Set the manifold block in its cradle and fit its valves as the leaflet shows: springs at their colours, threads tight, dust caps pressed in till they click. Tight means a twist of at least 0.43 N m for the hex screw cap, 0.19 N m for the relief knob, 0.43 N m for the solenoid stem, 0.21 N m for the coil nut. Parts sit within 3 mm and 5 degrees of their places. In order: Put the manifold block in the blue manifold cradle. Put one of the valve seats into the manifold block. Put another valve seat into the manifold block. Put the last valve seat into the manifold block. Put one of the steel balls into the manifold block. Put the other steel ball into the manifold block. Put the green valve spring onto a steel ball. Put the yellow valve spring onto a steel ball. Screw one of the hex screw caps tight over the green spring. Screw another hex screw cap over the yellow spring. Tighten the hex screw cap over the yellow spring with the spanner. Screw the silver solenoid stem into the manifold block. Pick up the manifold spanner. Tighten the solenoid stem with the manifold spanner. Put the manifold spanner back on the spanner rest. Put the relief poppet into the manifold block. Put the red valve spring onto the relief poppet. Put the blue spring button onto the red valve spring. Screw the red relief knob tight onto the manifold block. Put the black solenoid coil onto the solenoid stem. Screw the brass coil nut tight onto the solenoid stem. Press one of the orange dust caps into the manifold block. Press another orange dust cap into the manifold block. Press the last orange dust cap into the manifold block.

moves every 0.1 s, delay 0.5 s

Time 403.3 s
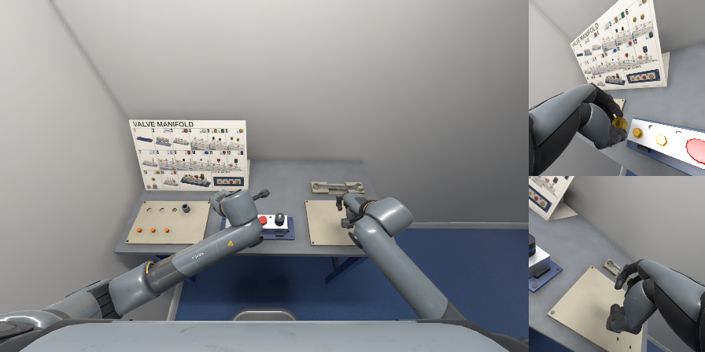C552 R567651328500600500499500600016t517524607i526569609m506544575r487540566e599608219 L473651331499600500568501427018t516472623i525436624m506437624r487458557e416615258 E500552

L545500500t503482494m500509496r500499500
L534503500
L521505500
L509505500
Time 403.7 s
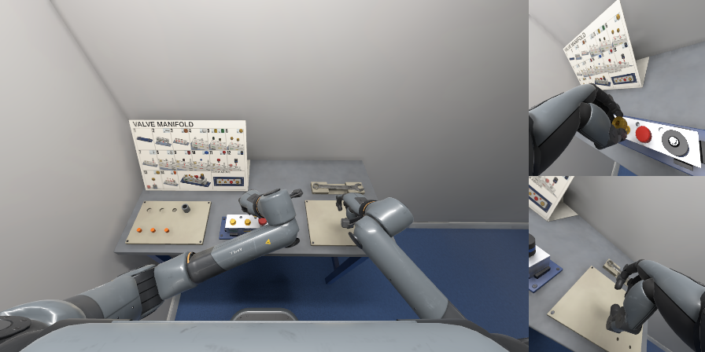C552 R567651328500600500499500600016t517524607i526569609m506544575r487540566e599608219 L493651331500600500568500427018t516472623i525436624m506437624r487458557e434618266 E500552

L502503500
L499502500
L499502499
hold
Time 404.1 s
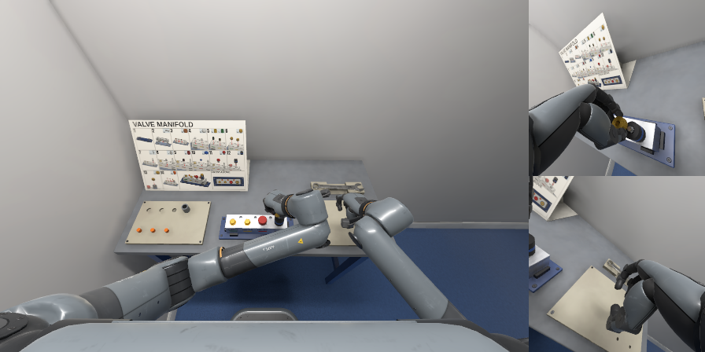C552 R567651328500600500499500600016t517524607i526569609m506544575r487540566e599608219 L512652331500600500568500427018t517472623i525436624m506437624r486457557e450616270 E500552

L500500500
hold
hold
hold
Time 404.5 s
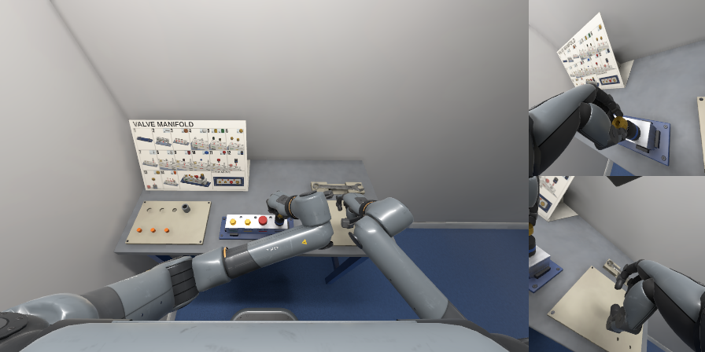C552 R567651328500600500499500600016t517524607i526569609m506544575r487540566e599608219 L515654331500600500568500426018t517472623i525436624m506437624r486457557e453616271 E500552

L500502500
L501504501
L501505501
L500504500t501483495
L500503499
L499503500
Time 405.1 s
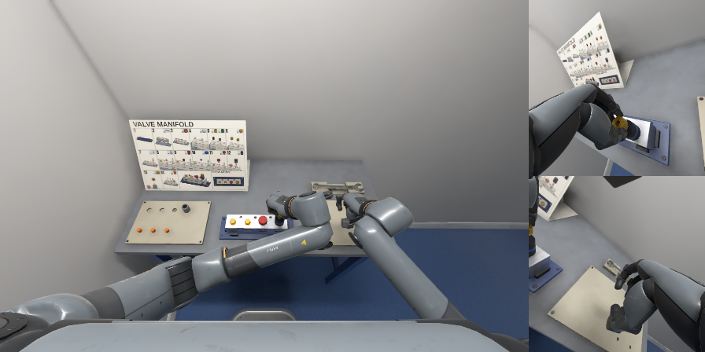C552 R567651328500600500499500600016t517524607i526569609m506544575r487540566e599608219 L515654331500600500568500426018t517472623i525436624m506437624r486457557e452616270 E500552

L500503500e498499503
L500503500
L500504500
L500505500500500500500
